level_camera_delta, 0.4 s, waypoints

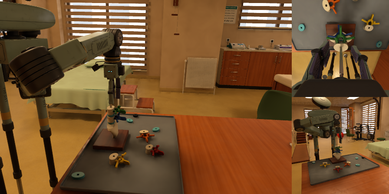R -132 283 835, 0 100 0, -10 0 -100, 58. Base. Camera 501, 1 32 95, 100 -2 0

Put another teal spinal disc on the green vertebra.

R543480513500511500500 B500499500
